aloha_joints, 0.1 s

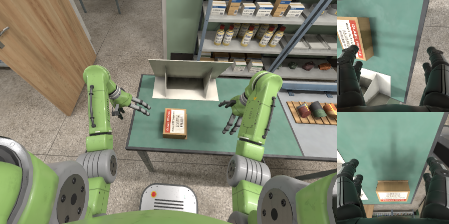R joints 15 -17 73 60 119 163 -84, 470 -252 980, 0 20 -98, -100 -1 0, 126, tips 18 -74 146, 18 74 147, -18 74 147, -18 -74 146. L joints 13 -26 87 50 83 -150 -32, 463 198 990, 0 -34 -94, -1 94 -34, 126, tips 19 74 147, 18 -74 146, -18 -74 147, -18 74 146. Torso joints 767. Base. Head 4 58. Camera 102 5 1599, 53 4 -85, 7 -100 0
[0.223, -0.449, 1.517, 0.865, 1.449, -2.617, -0.565, 1.00, 0.019, 0.074, 0.147, 0.018, -0.074, 0.146, -0.018, -0.074, 0.147, -0.018, 0.074, 0.146, 0.265, -0.295, 1.269, 1.042, 2.080, 2.851, -1.463, 1.00, 0.018, -0.074, 0.146, 0.018, 0.074, 0.147, -0.018, 0.074, 0.147, -0.018, -0.074, 0.146, 0.767, 0.000, 0.000, 0.000, 0.071, 1.014]

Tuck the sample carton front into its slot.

done
